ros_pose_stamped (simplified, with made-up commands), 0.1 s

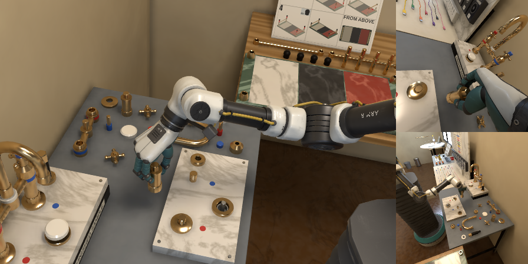R 485 -387 141, 0 0 -100, 84 54 0, 22, tips 15 24 124, 23 60 125, 6 62 125, -10 43 56, -22 42 51. Base. Camera 504 299 938, -12 -72 -69, -99 9 8
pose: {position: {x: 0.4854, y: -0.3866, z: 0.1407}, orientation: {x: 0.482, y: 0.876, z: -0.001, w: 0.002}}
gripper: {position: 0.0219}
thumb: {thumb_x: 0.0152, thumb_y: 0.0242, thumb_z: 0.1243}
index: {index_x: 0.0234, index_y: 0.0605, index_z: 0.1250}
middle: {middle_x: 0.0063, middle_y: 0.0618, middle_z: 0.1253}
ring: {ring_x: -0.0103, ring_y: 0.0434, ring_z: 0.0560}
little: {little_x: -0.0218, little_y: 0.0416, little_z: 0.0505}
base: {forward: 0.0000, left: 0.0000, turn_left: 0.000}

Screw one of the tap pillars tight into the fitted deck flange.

pose: {position: {x: 0.4753, y: -0.3732, z: 0.1398}, orientation: {x: 0.404, y: 0.915, z: 0.003, w: 0.000}}
gripper: {position: 0.0070}
thumb: {thumb_x: 0.0165, thumb_y: 0.0447, thumb_z: 0.1185}
index: {index_x: 0.0217, index_y: 0.0511, index_z: 0.1216}
middle: {middle_x: 0.0059, middle_y: 0.0522, middle_z: 0.1213}
ring: {ring_x: -0.0107, ring_y: 0.0437, ring_z: 0.0554}
little: {little_x: -0.0214, little_y: 0.0416, little_z: 0.0505}
base: {forward: 0.0001, left: -0.0001, turn_left: 0.000}
